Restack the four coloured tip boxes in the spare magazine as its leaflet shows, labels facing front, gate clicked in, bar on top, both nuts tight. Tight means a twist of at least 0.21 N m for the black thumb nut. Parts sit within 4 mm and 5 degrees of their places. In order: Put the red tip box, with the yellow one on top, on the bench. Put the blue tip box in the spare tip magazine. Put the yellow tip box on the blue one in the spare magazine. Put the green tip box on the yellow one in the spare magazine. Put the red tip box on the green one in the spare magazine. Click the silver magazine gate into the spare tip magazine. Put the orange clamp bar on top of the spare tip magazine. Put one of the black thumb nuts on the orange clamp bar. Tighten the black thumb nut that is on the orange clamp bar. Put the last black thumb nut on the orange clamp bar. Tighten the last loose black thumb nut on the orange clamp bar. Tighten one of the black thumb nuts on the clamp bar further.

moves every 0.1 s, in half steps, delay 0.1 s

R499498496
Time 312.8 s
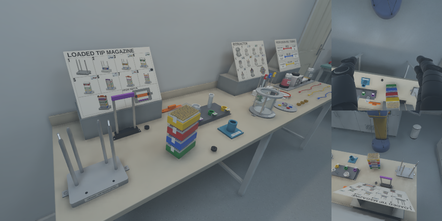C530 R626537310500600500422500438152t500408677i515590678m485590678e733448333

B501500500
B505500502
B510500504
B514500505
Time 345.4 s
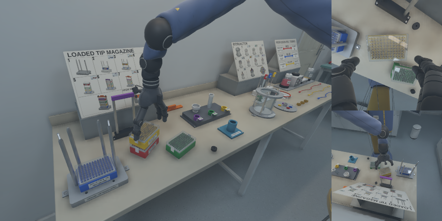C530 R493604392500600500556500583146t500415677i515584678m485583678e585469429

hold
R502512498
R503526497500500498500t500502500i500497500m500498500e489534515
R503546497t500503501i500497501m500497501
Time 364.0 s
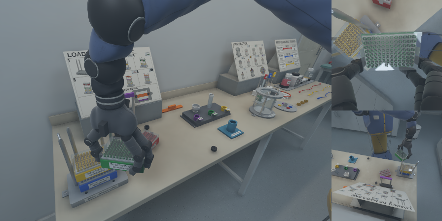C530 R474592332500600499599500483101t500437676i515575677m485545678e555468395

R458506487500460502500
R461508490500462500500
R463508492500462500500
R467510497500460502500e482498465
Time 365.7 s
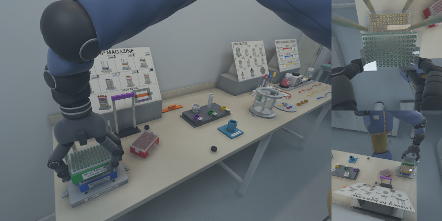C530 R457598332500600500590500543101t500437676i515575677m485545678e547468381

R480500539
R474500542
R476502540
R483504526
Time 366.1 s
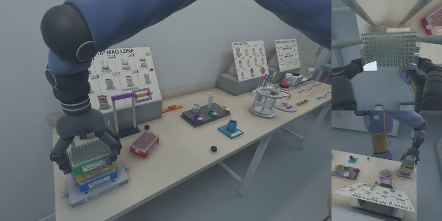C530 R453599339500600501590500543101t500437676i515575677m485545678e547469382

R492506512
R498504502
hold
hold
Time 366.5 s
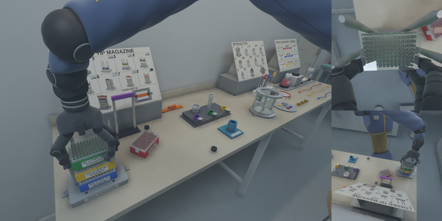C530 R450600343499600501590500543101t500437676i515575677m485545678e546470383

Rt500515500i500475502
R502498498t500505500i500491501
R502496498t500499500i500501500m500501500
Rt500498500i500502500m500503500
R502494498t500497500i500503500m500504500
R503492495t500496500i500504500m500505500
R509492484t500489500i500509501m500520500
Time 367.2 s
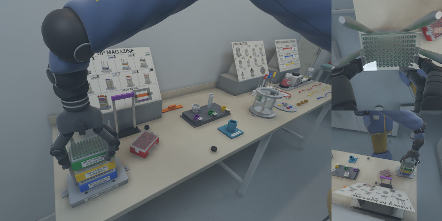C530 R450600343500600501590500543108t500433676i515579676m485548678e547470383

R518494470t500486501i500512501m500531500
R528492449t500487501m500524500
R537490435t500492500i500503501m500516499
R536490439t500495499i500499501m500509499
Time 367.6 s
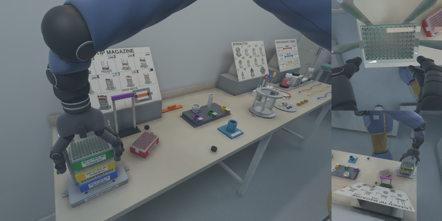C530 R454599338499600501590500543141t500419677i515591677m485575679e547469382

R531494454i500496501e499492488
R527498482500498498500t500499500i500494501
R530500506500496498500i500494500
R546506531500492500500
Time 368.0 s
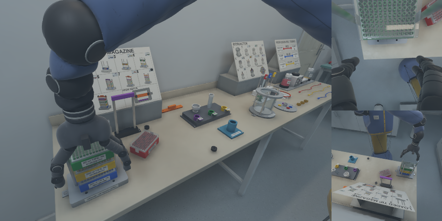C530 R461598329500600502590500544148t500415676i515586679m485583678e549466382

R563510548500488500500
R577512561500484500500
R580514567500482498500
R577514571500482498500e554490568
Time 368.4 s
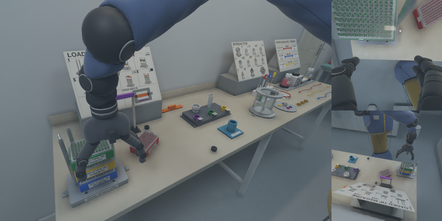C530 R472600338499600502586500550146t500415677i515583678m485583678e556464392

R571514573500480498500e553492564
R559512573500478498500e549494557
R543516575500478498500e542500550
R526520584500478498500e533512548
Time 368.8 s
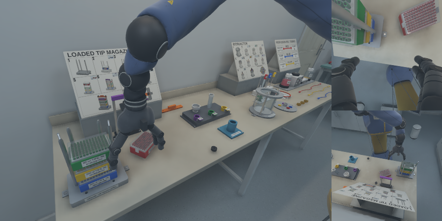C530 R488604356499600501577500564146t500415677i515584678m485583678e569461408

R516524595500478498500e531540567
R509530600500478500500e530554573
R509536600502480500500e529568578
R510534592502482500500e526562566
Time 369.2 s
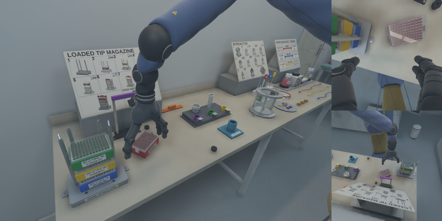C530 R491609373500600500567500574146t500415677i515584678m485583678e575467419

R511534579502484500500e526566564
R508526558502488500500e518552545
R508520535502494500500
R503510516
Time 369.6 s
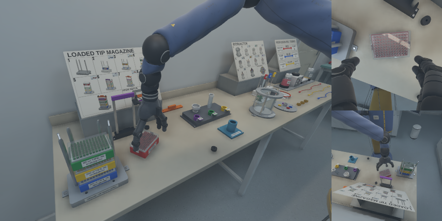C530 R493617391500600500557500582146t500415677i515584678m485584678e581480433

hold
hold
R501496496500500500500
R502498498
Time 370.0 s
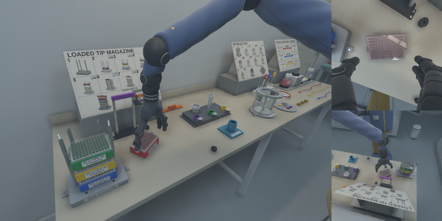C530 R493618393500600501557500582146t500415677i515584678m485584678e582480433

R500510498500498500500
R499526496500496500500t500502500i500497500m500498500
R499544496500494500500t500503501i500497501m500497501
R499552496t500502500i500497500m500497500
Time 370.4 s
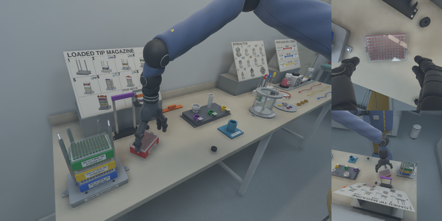C530 R493621392500600500556500583145t500416677i515583678m485583678e581482433

R502546498500498500500t500502501m500497501
R503534497t500506501i500495501m500494501e493540514
R502514498t500501500i500499500m500499500e499530513
R502504498t500504501i500496501m500496501
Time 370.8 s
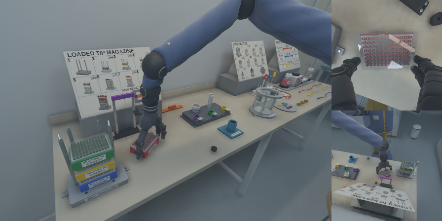C530 R493631392501600500554500584135t500421678i515578679m485578679e578490435

Rt500498499i500500499m500501499
Rt500501499i500498499m500498499
Rt500509499i500491499m500491499
Rt500511499i500490499m500490499
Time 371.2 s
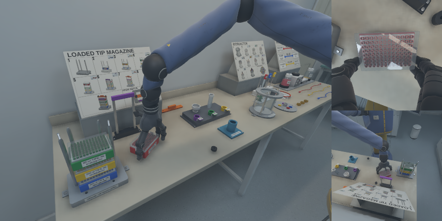C530 R493631392500600500554500584128t500424677i515574678m485574678e578490435

Rt500504501i500497501m500497501
Rt500510502i500492502m500493502
Rt500519502i500485502m500488502
Rt500520500i500483501m500486501
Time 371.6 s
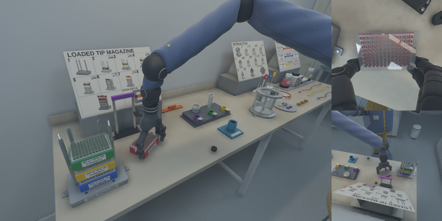C530 R493631392500600500554500584116t500430678i515570679m485566679e578490435

Rt500520500i500479501m500488500
Rt500517499i500478501m500493499
Rt500512500i500480501m500499499
Rt500506500i500484501m500505499
Ri500480501
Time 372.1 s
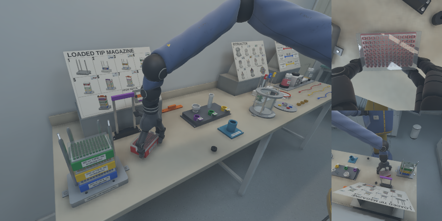C530 R493631392500600500554500584107t500434677i515573677m485553679e578490435

Rt500515500i500475501m500498500
R499494496t500520500i500474501m500493500
R501486496t500524499i500470500m500489499
R502474491
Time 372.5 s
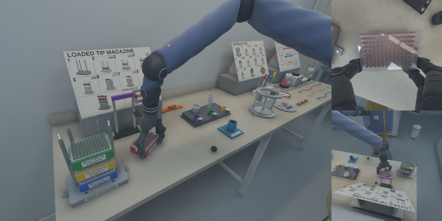C530 R493631392500600500554500584106t500434677i515573677m485552679e578490435

R507462474500504500500i500468501m500495500
R510454453500508500500
R513442430500512500500
R516432415500514500500t500521500i500469501
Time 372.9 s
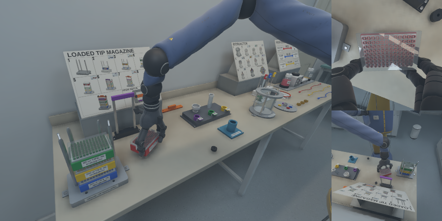C530 R494625388500600500556500583102t500435677i515574677m485545678e579487434

R514426405500514500500e487458468
R512426405502514500500
R508426404500514500500i500467501
R504426405500514498500
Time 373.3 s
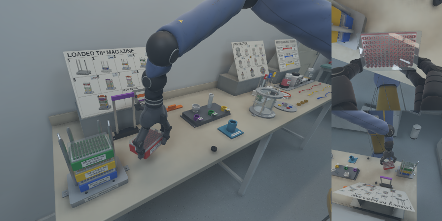C530 R497608367499600501566500576101t500435677i515574677m485545678e576476426

R497426411500512498500
R487428411500512498500
R479436421500514498500e473470451
R472442428500514500500e473474451
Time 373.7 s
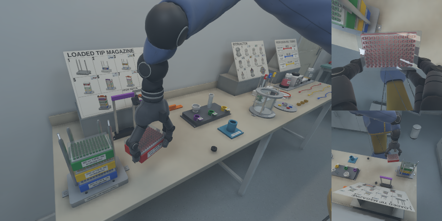C530 R496594349500600501572499569101t500435677i515574677m485545678e571468416

R465450440500514500500e471480453
R458458448500512500500e468488456
R445466455498512500500e463494453
R436472459500514500500
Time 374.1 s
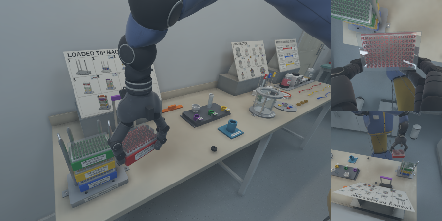C530 R488584337500600501579499562101t500435677i515574677m485545678e564464406

R423480467500516500500
R414490473500516502500
R408502483500518502500
R410508489500518502500
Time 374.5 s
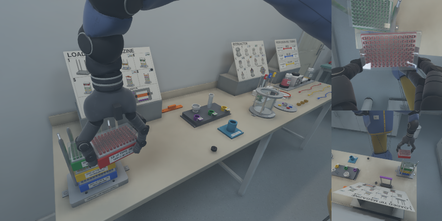C530 R471582331501600500585499552102t500435677i515574677m485545678e554467394

R429512495500514502500
R455512499500508502500
R480504500
R494500499
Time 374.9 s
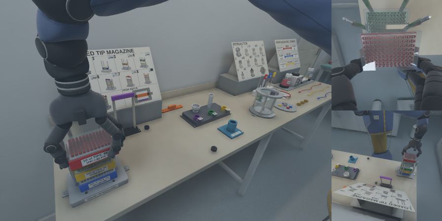C530 R458584331501600500590499544101t500435677i515574677m485545678e548471388

hold
R502498498502502502500
hold
hold
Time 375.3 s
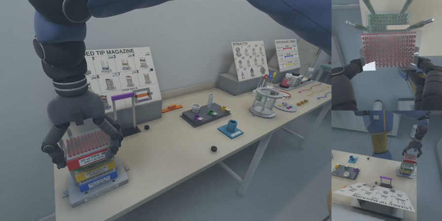C530 R457584331500600500590500544101t500435677i515574677m485545678e548471387

R497502507
R494506518502498502500
R484506532
R477502538
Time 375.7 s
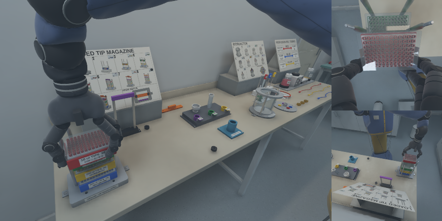C530 R457585333500600501590500544101t500435677i515574677m485545678e548471388

R474500540
R475500538
R485504526
R492506510
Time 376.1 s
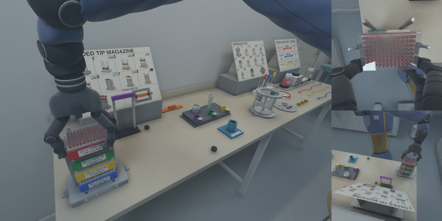C530 R452586342500600501590500545101t500435677i515574677m485545678e548472389

R498504500
hold
hold
Rt500515500i500475502
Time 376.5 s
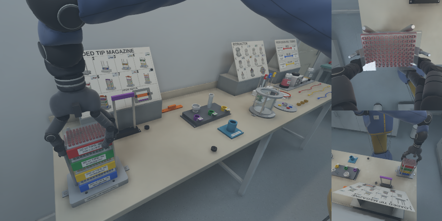C530 R451587343500600502590500545101t500435677i515574677m485545678e548473389

R502498498t500505500i500491501
R502496498t500499500i500501500m500501500
R502494498t500498500i500502500m500503500
Rt500497500i500503500m500504500
R501490496t500496500i500504500m500505500
R503478493t500491500i500509501m500520500
R504462491t500483500i500513501m500528500e505478485
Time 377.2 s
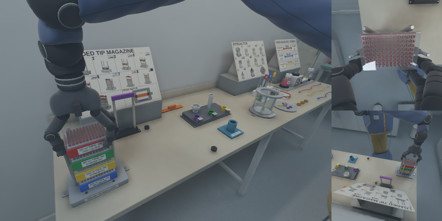C530 R451586343500600502590500544110t500431676i515578677m485548678e548473389

R507444486t500489500m500530499e511460475
R509432484t500493500m500519499e517444464
R508438490t500496500i500499501e516452470
R507454503t500501500i500495501m500501500
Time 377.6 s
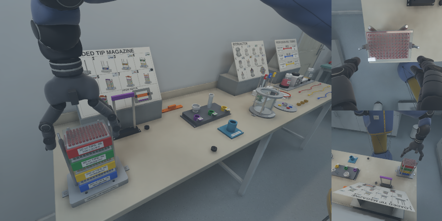C530 R452576341499600502590500544147t500417677i515591677m485581678e551464385

R506464527t500502500i500493500
R507464552500502498500t500506500i500496500m500496500
R512466567t500504500i500496500m500496500
R514474575500502500500i500492500m500496500
